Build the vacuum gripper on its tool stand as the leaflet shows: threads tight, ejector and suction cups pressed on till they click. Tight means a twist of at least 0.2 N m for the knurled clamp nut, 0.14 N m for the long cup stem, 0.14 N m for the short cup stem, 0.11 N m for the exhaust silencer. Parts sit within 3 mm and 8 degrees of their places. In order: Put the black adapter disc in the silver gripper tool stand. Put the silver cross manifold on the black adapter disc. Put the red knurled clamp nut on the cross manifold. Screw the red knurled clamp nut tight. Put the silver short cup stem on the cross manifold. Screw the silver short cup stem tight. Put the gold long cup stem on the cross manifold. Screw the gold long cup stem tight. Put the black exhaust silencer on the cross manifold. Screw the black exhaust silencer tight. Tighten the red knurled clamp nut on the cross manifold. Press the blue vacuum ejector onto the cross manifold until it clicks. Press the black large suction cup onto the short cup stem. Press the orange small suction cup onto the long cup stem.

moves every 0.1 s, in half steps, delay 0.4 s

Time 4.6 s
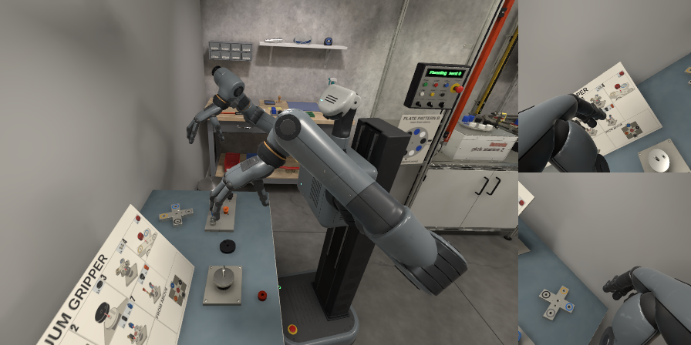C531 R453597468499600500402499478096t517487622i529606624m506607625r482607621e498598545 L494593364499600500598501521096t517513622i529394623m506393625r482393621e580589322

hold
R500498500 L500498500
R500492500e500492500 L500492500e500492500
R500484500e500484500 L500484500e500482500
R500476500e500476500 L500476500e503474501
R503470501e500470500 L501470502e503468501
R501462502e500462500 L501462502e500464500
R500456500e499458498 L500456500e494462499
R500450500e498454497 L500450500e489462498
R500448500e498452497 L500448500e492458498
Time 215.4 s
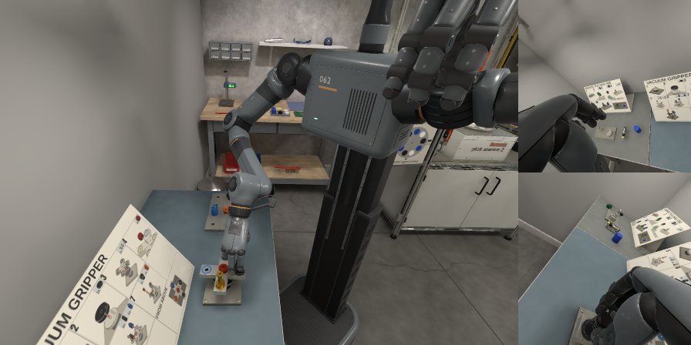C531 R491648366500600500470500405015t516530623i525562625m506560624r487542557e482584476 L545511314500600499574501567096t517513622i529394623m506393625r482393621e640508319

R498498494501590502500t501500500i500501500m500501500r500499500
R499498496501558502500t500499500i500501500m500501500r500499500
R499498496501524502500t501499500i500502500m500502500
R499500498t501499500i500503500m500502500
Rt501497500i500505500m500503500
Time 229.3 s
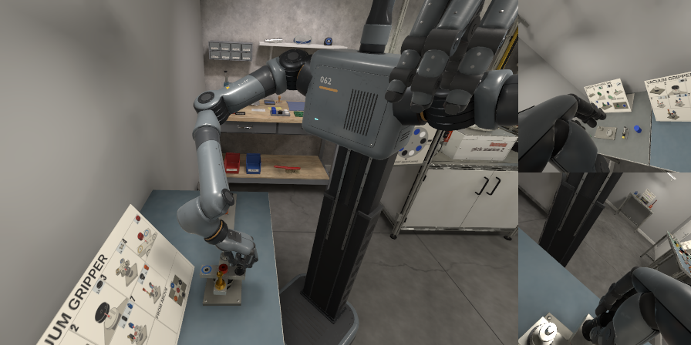C531 R492648366500600498599500511014t518530624i525561625m506560624r486543557e465559438 L545512313500600500574500567096t517513622i529394623m506393625r482393621e640508319

R502500506 L503498508
R502500503501500502500
R501500502t504520494i499491497m500492497
R501500502t501507498i500497499m500497499
Rt500499500i500501500m500501500
Rt500499500i500501500m500501500
Rt500498500i500502500m500502500
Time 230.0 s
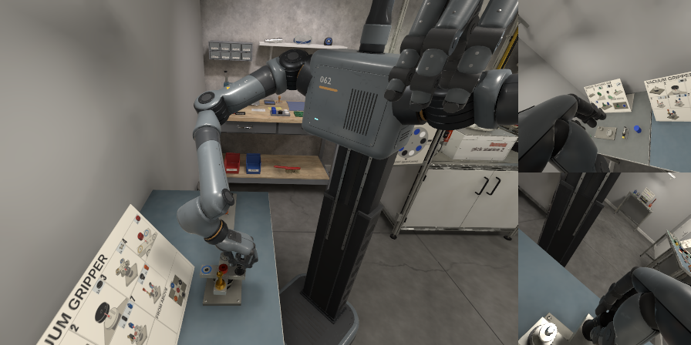C531 R492648366499600499599501510014t517530623i525561625m506561624r486543557e466559438 L545512313500600499574501567096t517513622i529394623m506393625r482393621e640508319

Rt500498500i500502500m500502500
Rt500495500i501506500m500506500r500499502
Rt500492500i501509500m500511500r500499505
Rt500494500m500508500r500498506
Rt500497500r500498506
Rr500499505
hold
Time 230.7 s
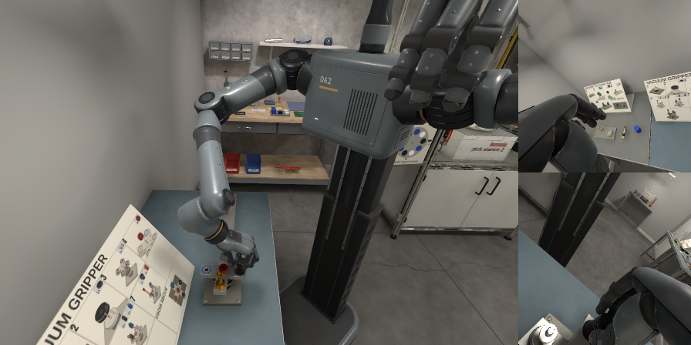C531 R492648366499600499599501510022t517526624i525565625m506564624r486543557e466559437 L545511313500600499574501567096t517513622i529394623m506393625r482393621e640508319

Rr500500502
R500498500t500501500
R500494500r500500501
R497476499500508500500
R490456499500518500500
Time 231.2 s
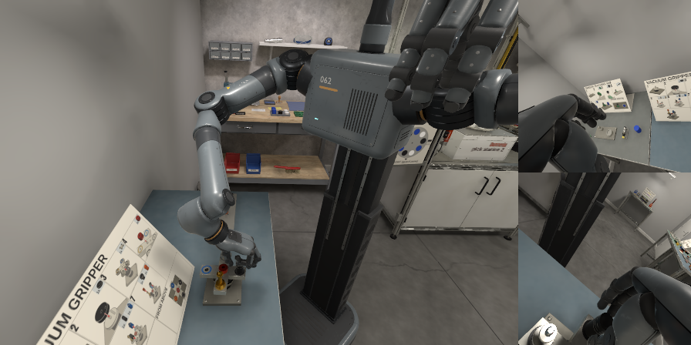C531 R492648366499600499599501511036t517520624i526572625m506572624r487540566e466559437 L545511313500600499574501567096t517513622i529394623m506393625r482393621e640508319

R478456500499544498500
R465466502499570498500t500498500i500502500m500502500e475472564
R459478503500584500500t500493500i501507500m500507500e478470572
R457484500500586500500e484472570
R460492500499588498500e490474564
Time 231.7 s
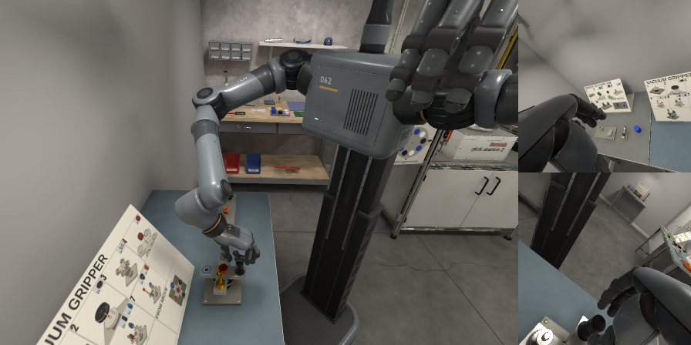C531 R491641365499600499600501501035t517521624i526572625m506572624r487540567e464557440 L545512313500600500574501567096t517513622i529394623m506393625r482393621e640508319

R457496500500588500500e493474558
R460506500500586500500e503502558
R463514498497584499500e520552563
R466536499497580499500e537588560
R464560500498576501500
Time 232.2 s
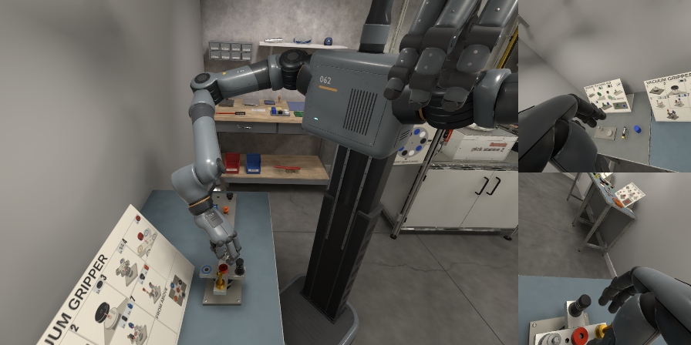C531 R479636366499600500571501429048t517515624i526579625m506579624r487540567e459549458 L545511314500600499574501567096t517513622i529394623m506393625r482393621e640508319

R474576500498554501500
R486578500499530503500
R494564499499512503500
R499544498
R500524500
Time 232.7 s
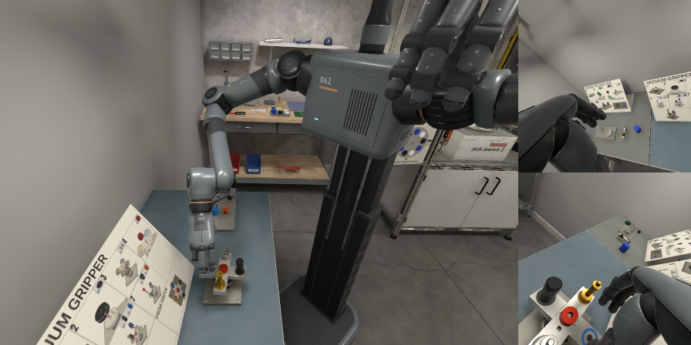C531 R469645365500600500506500400048t517514624i526579625m506579624r487540567e465563472 L545511314500600499574501567096t517513622i529394623m506393625r482393621e640508319

hold
hold
hold
R501500502500502500500t500504500i500497500m500498500
R499500503t500507500i499494500m500495500
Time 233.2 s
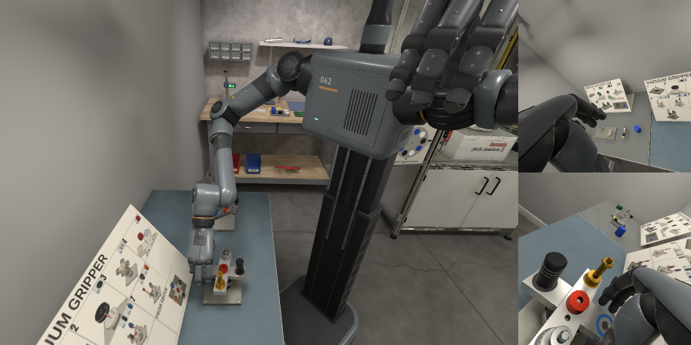C531 R468658365499600500498500400048t517514624i526579625m506579624r487540567e471574471 L545512313500600500574501567096t517513622i529394623m506393625r482393621e640508319

hold
Rt500505500i499494500m500495500
Rt500504500i499494500m500495500
Rt500499500i499494500m500495500
R501500497500498500500i499493500m500495500
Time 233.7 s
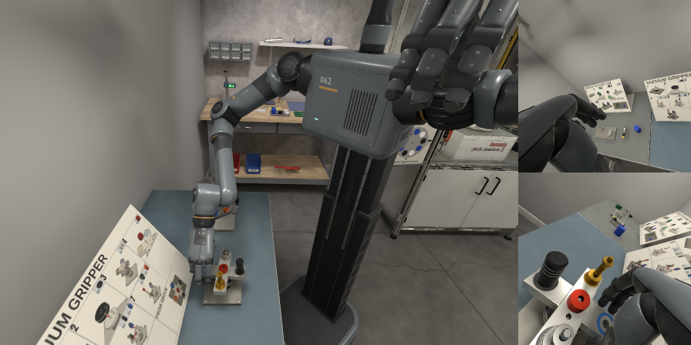C531 R468658366499600500497500400041t517519624i526575625m506576624r487540567e471574471 L545512313500600499574501567096t517513622i529394623m506393625r482393621e640508319

R499500496500496500500i500498499m500495500
R499500496500494500500m500495500
R499500496500494500500m500495500
Rt500505499i500498500m500499500
Rt500513498i500495500m500497499r500500498
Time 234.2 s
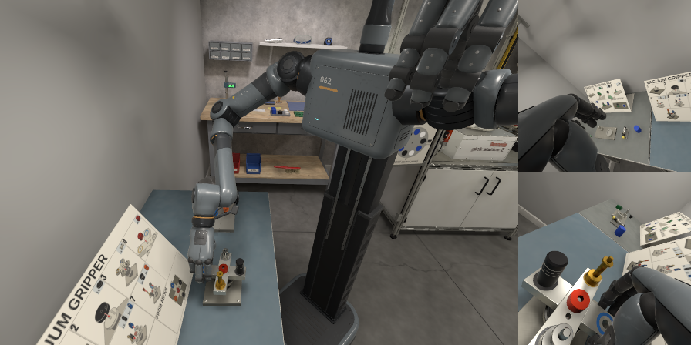C531 R468658365499600500498500400032t517520624i525568625m506569625r487540567e471574471 L545511313500600499574501567096t517513622i529394623m506393625r482393621e640508319

Rt501520496i499492498m500495497r500500497
Rt501521496i499491498m500493497
R501498497t501521495i499490497m500492496r500500497
R501498494m500492497r500500497
hold
